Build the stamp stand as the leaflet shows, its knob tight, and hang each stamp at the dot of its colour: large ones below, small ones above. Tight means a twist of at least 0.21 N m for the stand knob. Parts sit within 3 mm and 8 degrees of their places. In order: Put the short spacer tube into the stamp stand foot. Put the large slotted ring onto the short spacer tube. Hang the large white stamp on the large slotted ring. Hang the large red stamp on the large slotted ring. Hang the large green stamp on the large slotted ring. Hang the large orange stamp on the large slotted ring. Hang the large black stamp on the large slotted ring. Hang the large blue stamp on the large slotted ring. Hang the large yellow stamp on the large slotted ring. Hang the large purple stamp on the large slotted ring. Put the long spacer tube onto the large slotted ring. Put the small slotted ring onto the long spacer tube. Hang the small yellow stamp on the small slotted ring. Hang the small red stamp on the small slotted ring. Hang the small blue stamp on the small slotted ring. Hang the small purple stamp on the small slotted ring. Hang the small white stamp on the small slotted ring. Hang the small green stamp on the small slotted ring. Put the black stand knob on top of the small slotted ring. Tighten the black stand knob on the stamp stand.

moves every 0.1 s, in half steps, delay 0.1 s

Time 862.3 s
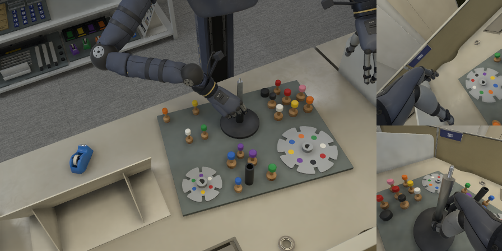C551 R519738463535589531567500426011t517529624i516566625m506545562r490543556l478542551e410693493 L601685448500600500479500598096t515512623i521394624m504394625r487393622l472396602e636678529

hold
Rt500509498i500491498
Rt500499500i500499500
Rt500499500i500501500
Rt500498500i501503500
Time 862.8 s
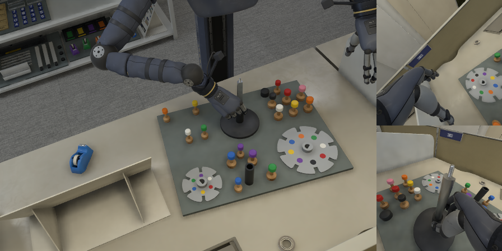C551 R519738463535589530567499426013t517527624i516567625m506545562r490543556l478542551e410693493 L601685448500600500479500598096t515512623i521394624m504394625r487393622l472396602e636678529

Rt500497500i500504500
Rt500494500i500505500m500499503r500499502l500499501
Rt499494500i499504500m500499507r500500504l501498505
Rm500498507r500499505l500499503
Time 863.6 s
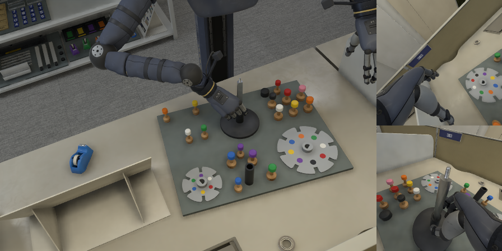C551 R518737461534589531567500426022t516520624i515573625m506543572r490540563l479539557e409691492 L601685448500600500479500598096t515512623i521394624m504394625r487393622l472396602e636678529

R480478456500498500500m500500501r500500502
R527494449500494498500
R568508449502494499500r500501501
R590512454502494500500
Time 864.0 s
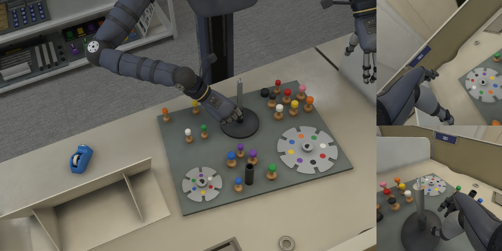C551 R518733451534588532569499427023t515520625i515573625m506543574r490540565l478539559e415689486 L601685448500600500479500598096t515512623i521394624m504394625r487393622l472396602e636678529

R598512461500494500500
R599512465500496498500 L500500502
R597512465500496498500
R598512463500496498500
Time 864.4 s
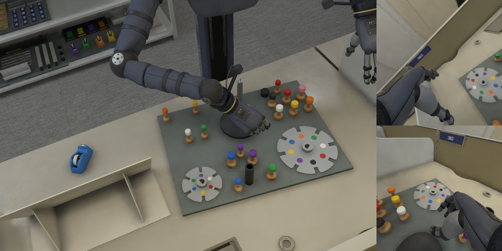C551 R536735443533588535572500430023t515520625i515573625m506543574r490541566l478539559e431693479 L601685448500600500479500598096t515512623i521394624m504394625r487393622l472396602e636678529

R598512463500496498500
R599512465500496498500e612492480
R593514465498496500500
R584518467498496500500
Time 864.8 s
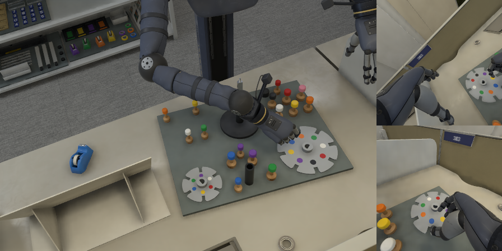C551 R558738435533587538574501433023t515520625i515573625m506543574r490541566l478539559e455693474 L601685448500600500479500598096t515512623i521394624m504394625r487393622l472396602e636678529

R562522476
R532528487500500500500
R510526494
R502516499
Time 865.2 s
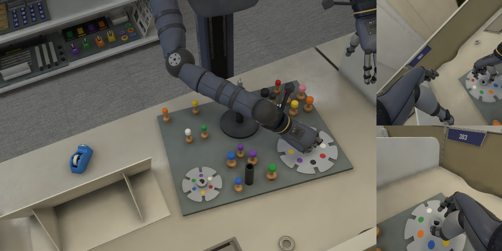C551 R572743430532586539576501435023t515520625i515573625m506543574r490541566l478539559e476692475 L601685448500600500479500598096t515512623i521394624m504394625r487393622l472396602e637678529

R500508500
R500504500
hold
hold
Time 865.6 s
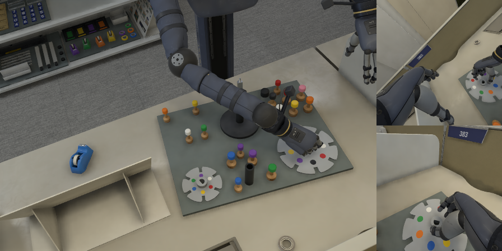C551 R572745429532587538576501435023t515520625i515573625m506543574r490541566l478539559e476693475 L601685448500600500479500598096t515512623i521394624m504394625r487393622l472396602e637678529

hold
R498514501499500498500t500497500i500504501
R498528501
R500530502i500503500
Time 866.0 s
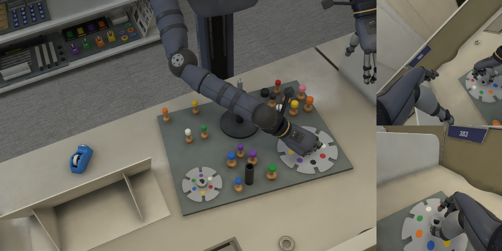C551 R571748430533587538576499435027t515518625i515576626m506543574r490541566l478539559e476694476 L601685448500600500479500598096t515512623i521394624m504394625r487393622l472396602e636678529

R500522500
R498514500
R500508500
hold
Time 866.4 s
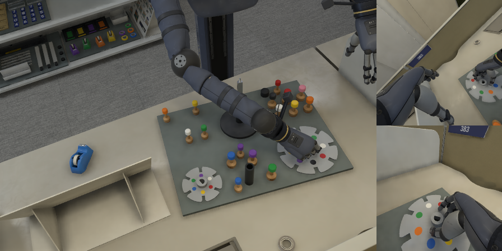C551 R572752429533586538576499435028t515517625i515577625m506543574r490541566l478539559e478695478 L601685448500600500479500598096t515512623i521394624m504394625r487393622l472396602e636678529

hold
R500500500
hold
Rt500506499i500496500
Rt500507499
Rt500506500i500496500
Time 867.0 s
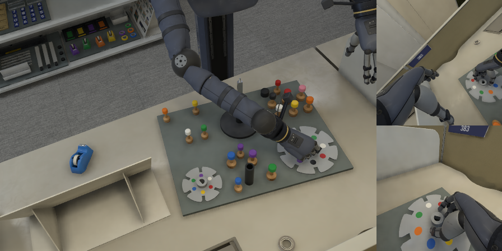C551 R572752429533587538576499435022t515521624i515574625m506543574r490541566l478539559e478695478 L601685448500600500479500598096t515512623i521394624m504394625r487393622l472396602e637678529

Rt500503500i500496500
Rt500503500i500496500
Rt500504500i500496500
Rt500499500i500496500
Rt500504499i500496499
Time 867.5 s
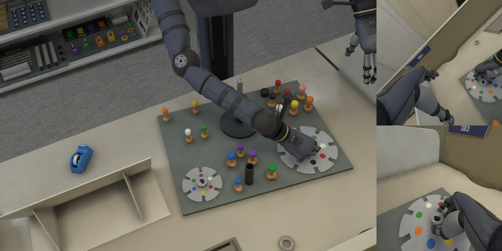C551 R572752429533587538576499435017t515524624i515570625m506543574r490541566l478539559e478695478 L601685448500600500479500598096t515512623i521394624m504394625r487393622l472396602e637678529

Rt501513497i501488497m500500498r500500498l501500498
Rt502522494i503480494m500500497r500500497
Rt502522494i503479494m500500497r500500497l501501497
Rt502522493i503478493m500500497r500500497
Rm500500497r500500497l500500498
Rt501522493m500500497r500500497l500500498
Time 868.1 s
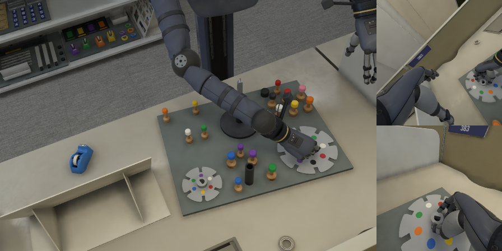C551 R572752429533587538576499435015t516526624i515569625m506543569r490540561l479540556e478695478 L601685448500600500479500598096t515512623i521394624m504394625r487393622l472396602e637678529

Rm500500497r500500497l500500498
R500494500
R495476503m500500497r500501497l500501498
R488450505500504500500
